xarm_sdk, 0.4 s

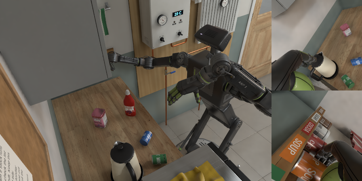R 502 -774 1208, -4 -100 -4, 100 -4 -2, 47, tips 16 13 124, 21 75 126, 4 75 125, -12 76 122, -28 71 109. L 470 201 1386, 4 -5 -100, -75 66 -7, 96, tips 15 12 123, 21 -106 124, 4 -106 125, -13 -107 122, -28 -104 102. Base. Camera 977 678 2002, -39 -68 -62, -82 56 -9
right.set_servo_cartesian([501.8, -773.5, 1207.8, -156.5, 87.3, 111.0])
right.set_gripper_position(416)
right.move_thumb(15.9, 13.3, 124.4)
right.move_index(21.4, 75.1, 125.5)
right.move_middle(4.4, 75.5, 125.0)
right.move_ring(-12.2, 76.1, 121.7)
right.move_little(-27.6, 71.1, 109.3)
left.set_servo_cartesian([470.3, 201.4, 1386.0, -176.2, -0.5, -131.6])
left.set_gripper_position(850)
left.move_thumb(15.1, 12.0, 123.1)
left.move_index(21.1, -105.7, 124.2)
left.move_middle(4.0, -106.2, 125.3)
left.move_ring(-12.5, -106.9, 121.5)
left.move_little(-28.1, -104.4, 102.2)
base.move(0.0, 0.0, 0.0)

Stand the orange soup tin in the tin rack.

right.set_servo_cartesian([502.0, -773.3, 1197.0, -154.8, 87.2, 112.7])
right.set_gripper_position(286)
right.move_thumb(16.4, 46.4, 116.4)
right.move_index(20.9, 56.0, 121.3)
right.move_middle(4.1, 65.8, 122.9)
right.move_ring(-11.8, 72.3, 120.7)
right.move_little(-27.6, 70.9, 109.3)
left.set_servo_cartesian([470.0, 201.6, 1386.1, -176.2, -0.5, -131.6])
